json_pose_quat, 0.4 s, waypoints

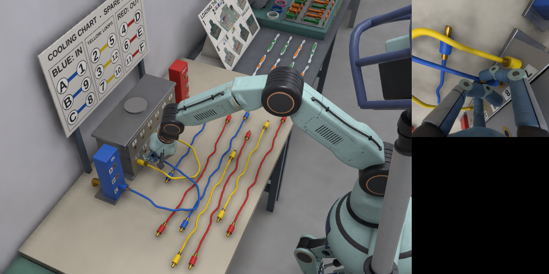R 656 96 903, 35 -5 -93, 93 -13 36, 16, tips 0 28 101, 10 0 132, -10 1 132. Base. Camera 89 896 2014, 30 -63 -72, -91 -42 -1
{"arm": {"position": [0.656, 0.096, 0.903], "rotation": [0.137, 0.741, 0.646, 0.119], "gripper": 0.016, "thumb": [0.000, 0.028, 0.101], "index": [0.010, 0.000, 0.132], "middle": [-0.010, 0.001, 0.132]}, "base": [0.000, 0.000, 0.000]}

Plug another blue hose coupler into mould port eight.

{"arm": {"position": [0.662, 0.093, 0.901], "gripper": 0.002, "index": [-0.004, -0.001, 0.124], "middle": [0.004, 0.000, 0.124]}}
